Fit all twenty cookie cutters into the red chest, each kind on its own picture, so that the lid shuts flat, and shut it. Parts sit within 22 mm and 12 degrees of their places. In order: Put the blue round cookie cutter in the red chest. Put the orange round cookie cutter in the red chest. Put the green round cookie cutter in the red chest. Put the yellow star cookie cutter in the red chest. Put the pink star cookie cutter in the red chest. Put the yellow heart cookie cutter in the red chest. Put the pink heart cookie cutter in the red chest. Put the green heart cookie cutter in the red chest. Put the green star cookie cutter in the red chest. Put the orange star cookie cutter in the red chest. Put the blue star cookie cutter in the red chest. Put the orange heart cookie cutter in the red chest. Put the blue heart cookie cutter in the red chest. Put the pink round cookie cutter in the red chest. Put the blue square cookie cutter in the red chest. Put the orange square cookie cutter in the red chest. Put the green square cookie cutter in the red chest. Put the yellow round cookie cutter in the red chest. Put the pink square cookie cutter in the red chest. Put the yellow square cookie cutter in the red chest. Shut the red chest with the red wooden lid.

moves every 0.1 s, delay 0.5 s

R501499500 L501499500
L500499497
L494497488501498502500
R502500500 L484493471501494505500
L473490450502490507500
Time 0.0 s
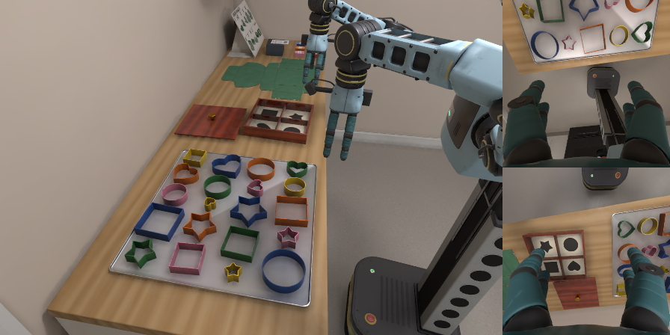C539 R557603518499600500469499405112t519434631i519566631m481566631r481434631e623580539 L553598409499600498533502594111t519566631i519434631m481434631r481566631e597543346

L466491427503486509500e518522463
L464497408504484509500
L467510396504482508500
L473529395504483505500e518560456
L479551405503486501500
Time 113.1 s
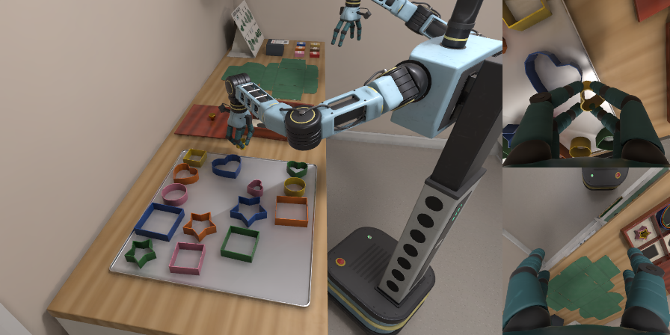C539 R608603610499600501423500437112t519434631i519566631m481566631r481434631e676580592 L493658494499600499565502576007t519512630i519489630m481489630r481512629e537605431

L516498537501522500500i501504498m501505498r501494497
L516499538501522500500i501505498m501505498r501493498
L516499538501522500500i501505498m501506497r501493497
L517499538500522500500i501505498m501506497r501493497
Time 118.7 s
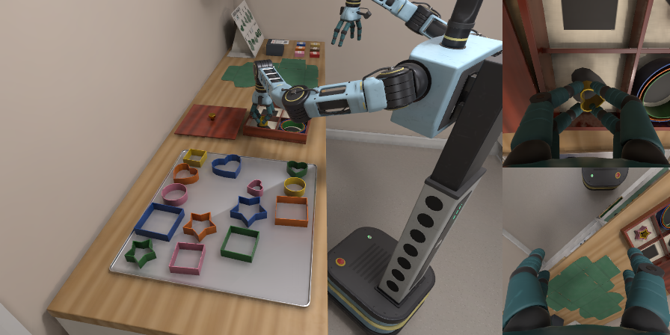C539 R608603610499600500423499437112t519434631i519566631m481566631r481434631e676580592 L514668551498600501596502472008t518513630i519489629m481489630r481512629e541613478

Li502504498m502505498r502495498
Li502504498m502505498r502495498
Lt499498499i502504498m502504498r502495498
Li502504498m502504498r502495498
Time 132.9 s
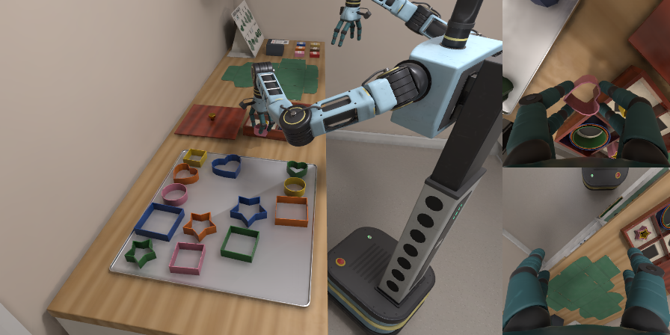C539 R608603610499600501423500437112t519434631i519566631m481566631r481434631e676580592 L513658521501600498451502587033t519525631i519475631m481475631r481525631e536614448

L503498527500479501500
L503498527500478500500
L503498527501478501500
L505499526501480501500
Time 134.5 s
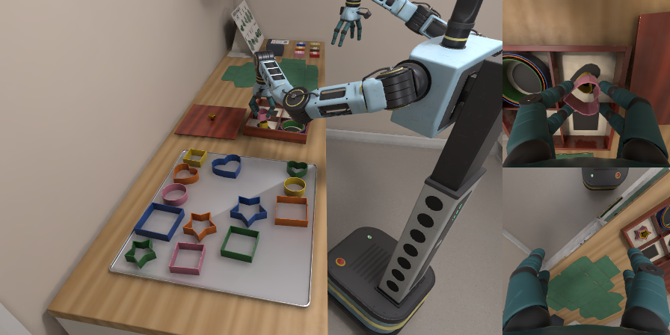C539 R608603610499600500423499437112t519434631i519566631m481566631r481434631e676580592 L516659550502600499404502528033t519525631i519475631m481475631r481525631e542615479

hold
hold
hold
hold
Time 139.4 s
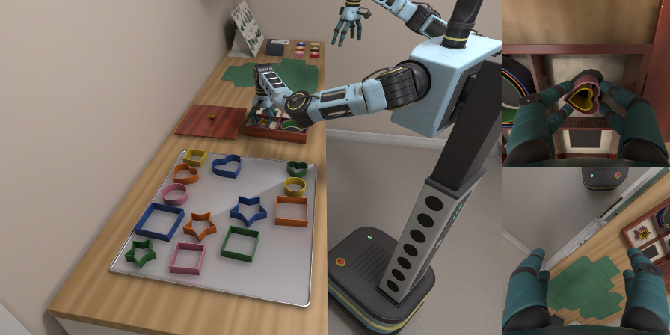C539 R608603610499600500423499437112t519434631i519566631m481566631r481434631e676580592 L515671550502600499404502529036t519526631i519474631m481474631r481527631e544618479

hold
hold
hold
hold
hold
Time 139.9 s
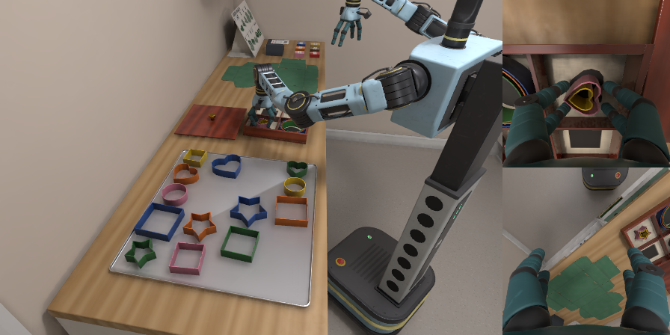C539 R608603610499600500423499437112t519434631i519566631m481566631r481434631e676580592 L515671550502600499404502529048t519532631i519468631m481468631r481532631e544618479

L501498499
L501495499
L501489500
L501482500
L501476499
L500474498t500503500i500497500m500497500r500503500
L501478497500501500500
L502484495500502500500t500505500i500495500m500495500r500505500
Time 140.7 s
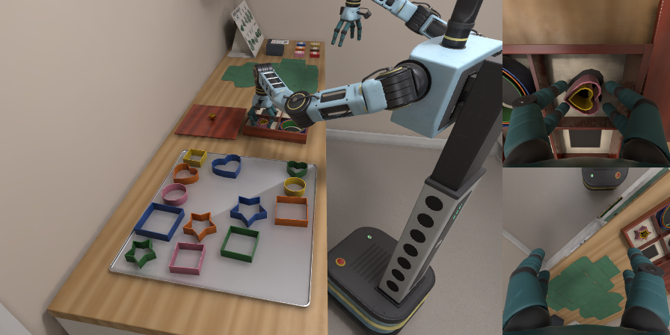C539 R608603610499600500423499437112t519434631i519566631m481566631r481434631e676580592 L515670550502600499404502529051t519534631i519466631m481467631r481533631e544618479

L505490491500505500500
L506495486500508500500t500505500i500495500m500494500r500506500
L509497478500512500500m500496500
L511498472500515500500
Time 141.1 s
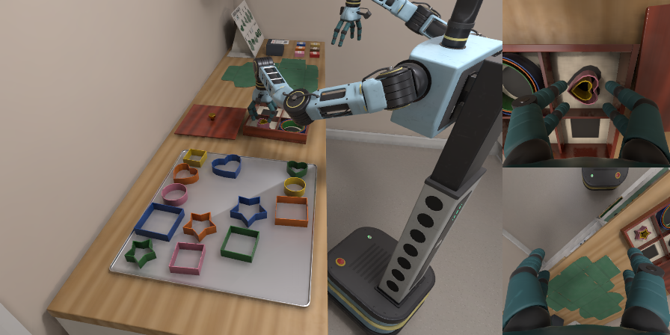C539 R608603610499600500423499437112t519434631i519566631m481566631r481434631e676580592 L515664550502600499404502529052t519534631i519466631m481466631r481534631e543616479

L513499467500518500500
L514500464499520499500
L514501462499521499500
L515500462499522499500
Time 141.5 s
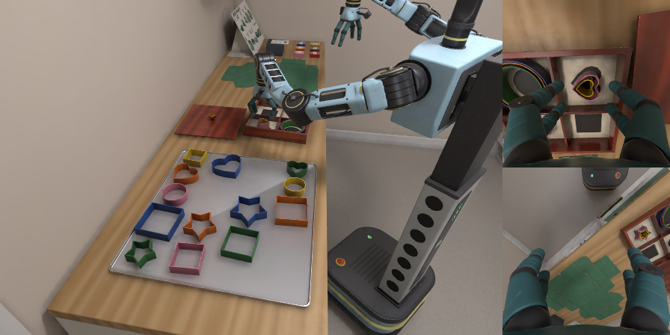C539 R608603610499600500423499437112t519434631i519566631m481566631r481434631e676580592 L516659548502600499406502533062t519540631i519461631m481461631r481539631e541616476

L515500462500522499500
L515500462500522499500
L515500462499521499500
L514500462499521500500
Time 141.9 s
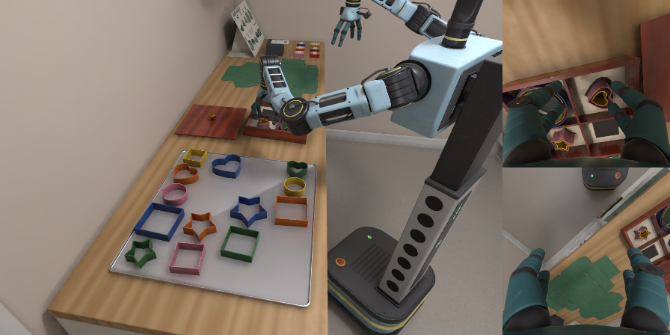C539 R608603610499600500423499437112t519434631i519566631m481566631r481434631e676580592 L520659538501600499414501551066t519542631i519459631m481459631r481542631e539618464

L515499463499522499500
L515499463499522499500
L516499462499522499500
L516499461500521499500
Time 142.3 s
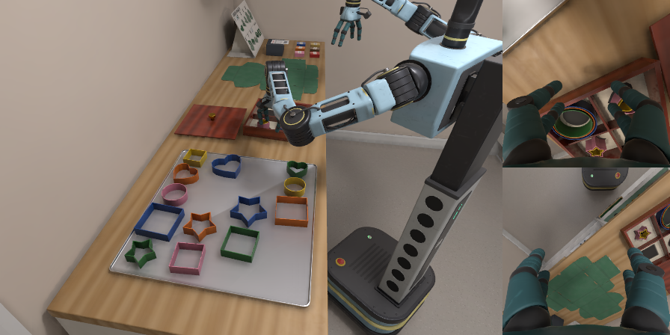C539 R608603610499600500423499437112t519434631i519566631m481566631r481434631e676580592 L524659525500600499430501572067t519542631i519459631m481459631r481542631e537617450

L516500461500521499500
L516500462500522499500
L516500463499522500500
L515500464499522500500
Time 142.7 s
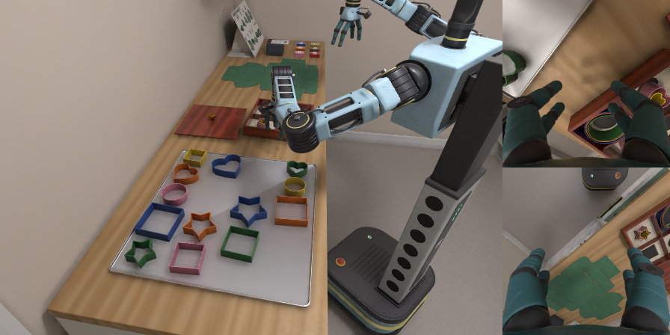C539 R608603610499600500423499437112t519434631i519566631m481566631r481434631e676580592 L529659512500600499451501587067t519542631i519459631m481459631r481542631e538612436

L514499463499521500500
L514499463500521499500
L514500464500520499500
L514501467500518499500
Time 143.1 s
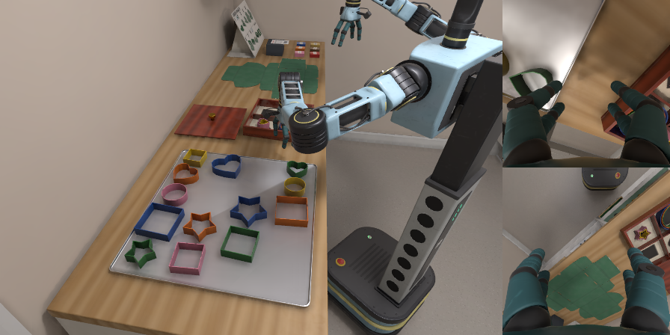C539 R608603610499600500423499437112t519434631i519566631m481566631r481434631e676580592 L534659499500600499474501597067t519542631i519459631m481459631r481542631e540602423

L511506472500515499500
L508510478500512499500
L505513485499508500500
L503513491500505500500
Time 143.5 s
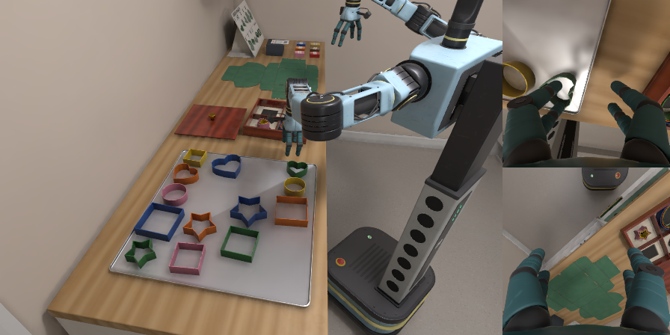C539 R608603610499600500423499437112t519434631i519566631m481566631r481434631e676580592 L539659487499600498500502600067t519542631i519459631m481459631r481542631e544586413

L502511496
L502507498
hold
hold
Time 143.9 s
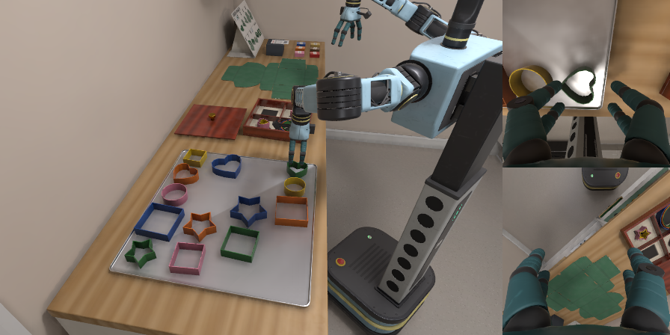C539 R608603610499600500423499437112t519434631i519566631m481566631r481434631e676580592 L543661477499600499519501598067t519542631i519459631m481459631r481542631e550573408

hold
hold
hold
hold
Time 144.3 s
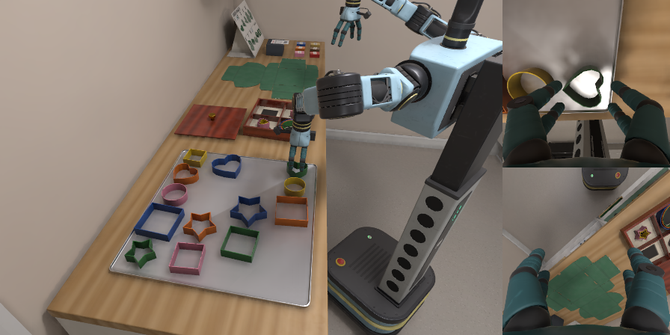C539 R608603610499600500423499437112t519434631i519566631m481566631r481434631e676580592 L543665475499600499524501597067t519542631i519459631m481459631r481542631e550572409

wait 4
L501502500
L501504500
L502508500
L502511499
L502513499
L501513499
L501511500
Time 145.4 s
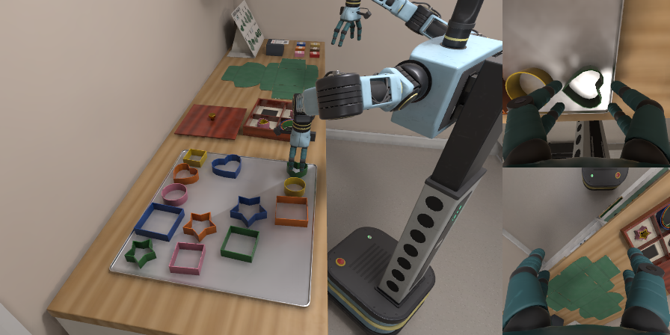C539 R608603610499600500423499437112t519434631i519566631m481566631r481434631e676580592 L543666475499600499524501597067t519542631i519459631m481459631r481542631e550573409

L501508500
hold
hold
hold
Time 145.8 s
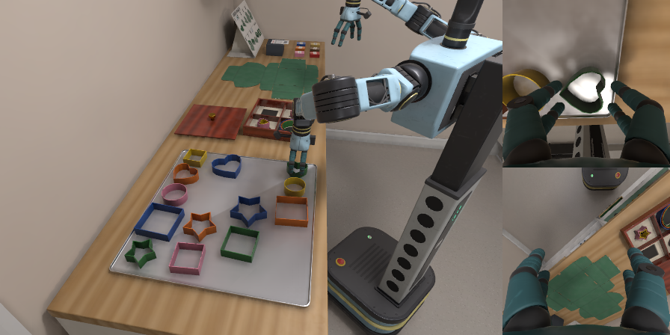C539 R608603610499600500423499437112t519434631i519566631m481566631r481434631e676580592 L543670475499600499524501597067t519542631i519459631m481459631r481542631e548575409

Lt500495500i500506500m500505500r500494500
hold
Lt500495500m500505500
Lt500495500i500504500m500505500r500495500
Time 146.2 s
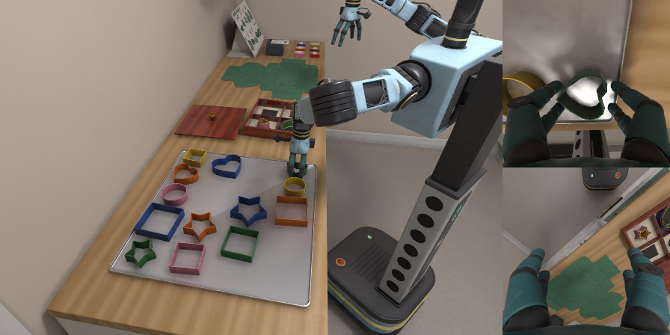C539 R608603610499600500423499437112t519434631i519566631m481566631r481434631e676580592 L543673475499600499524501597067t519542631i519459631m481459631r481542631e547577410

Li500506500m500506500r500494500
Li500503500m500503500r500497500
Lt500496500i500506500m500506500r500494500
Lt500492499i500512498m500512498r500488498
Lt500490498i500516497m500515497r500484497
